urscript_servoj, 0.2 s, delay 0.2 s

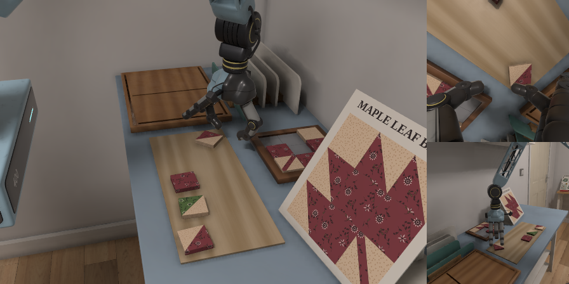R joints -7 44 23 111 -25 31 -81, 610 276 58, -3 5 -100, -59 80 6, 52, tips 0 -39 162, 30 123 158, 0 37 163, -30 120 161. Torso joints 555. Camera 332 -595 598, 22 82 -53, 97 -26 1
servoj([-0.1258, 0.7649, 0.3980, 1.9297, -0.4297, 0.5371, -1.4106])
rq_move(167)
set_thumb([0.000, -0.039, 0.162])
set_index([0.030, 0.123, 0.158])
set_middle([0.000, 0.037, 0.163])
set_ring([-0.030, 0.120, 0.161])
set_torso([0.555])

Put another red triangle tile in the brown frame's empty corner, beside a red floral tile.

servoj([-0.1909, 0.7727, 0.4206, 1.9832, -0.4946, 0.5042, -1.4507])
set_index([0.030, 0.125, 0.157])
set_middle([0.000, 0.036, 0.163])
set_ring([-0.030, 0.124, 0.158])
